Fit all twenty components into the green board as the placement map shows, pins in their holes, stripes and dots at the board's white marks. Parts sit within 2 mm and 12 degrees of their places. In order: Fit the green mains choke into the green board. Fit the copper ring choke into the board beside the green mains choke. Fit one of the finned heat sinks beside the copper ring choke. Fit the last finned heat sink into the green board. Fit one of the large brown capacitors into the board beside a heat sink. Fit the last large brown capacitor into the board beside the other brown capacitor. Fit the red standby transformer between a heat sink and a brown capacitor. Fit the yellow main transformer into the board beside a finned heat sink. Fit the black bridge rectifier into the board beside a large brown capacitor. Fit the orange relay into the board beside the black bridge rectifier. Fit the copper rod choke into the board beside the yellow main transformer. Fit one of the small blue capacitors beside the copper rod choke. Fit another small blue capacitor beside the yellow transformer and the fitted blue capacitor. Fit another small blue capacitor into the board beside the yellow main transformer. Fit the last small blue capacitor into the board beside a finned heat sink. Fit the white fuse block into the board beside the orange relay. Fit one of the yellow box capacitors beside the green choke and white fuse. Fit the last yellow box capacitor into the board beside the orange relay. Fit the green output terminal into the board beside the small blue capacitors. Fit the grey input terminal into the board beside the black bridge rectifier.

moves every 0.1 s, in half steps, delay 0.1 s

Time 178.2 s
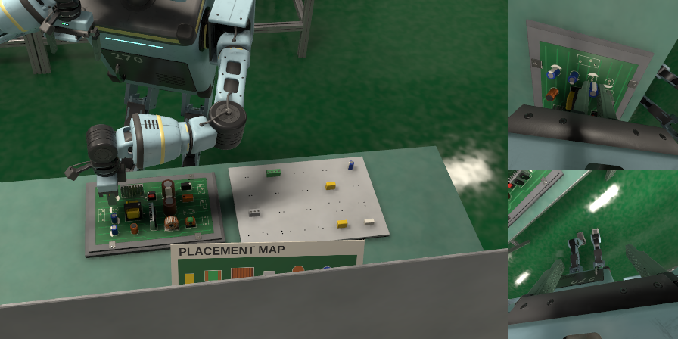C550 R398785580500600499402500519110e331768569 L425844503500600498485502599014e499795529

L504514498
hold
L500502500
hold
hold
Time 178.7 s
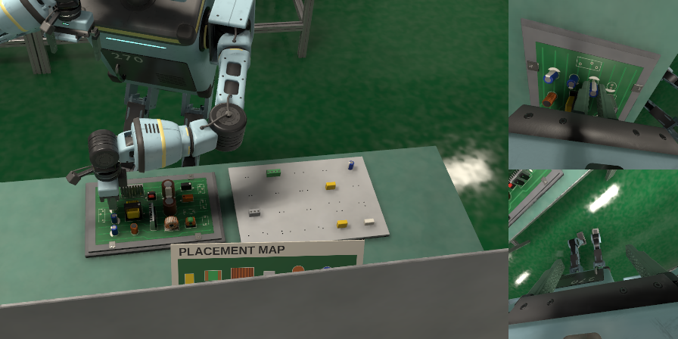C550 R398785580500600499402500519110e331768569 L426846503500600498485502599014e499796529

L502508500
L502516502
L502516500500502500500
L500512500
L500510500
